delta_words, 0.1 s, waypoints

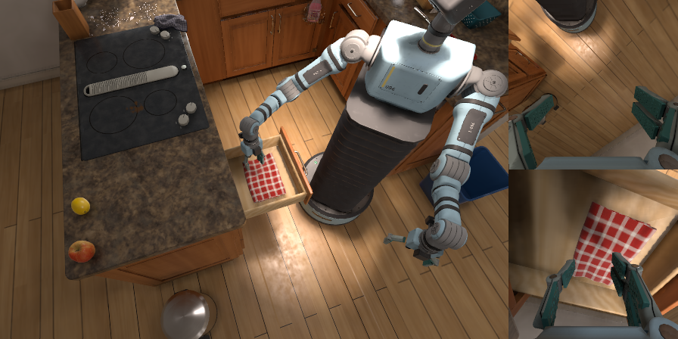R -3 1122 583, 8 98 -19, 81 5 58, 60. L 498 942 164, 0 100 0, 89 0 -45, 120. Camera 1970, 0 90 44, 100 0 0

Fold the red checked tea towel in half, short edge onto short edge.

R left 10 down 2 near 20 tipaway 3 cw 13 tipright 5 L right 0 tipaway 0
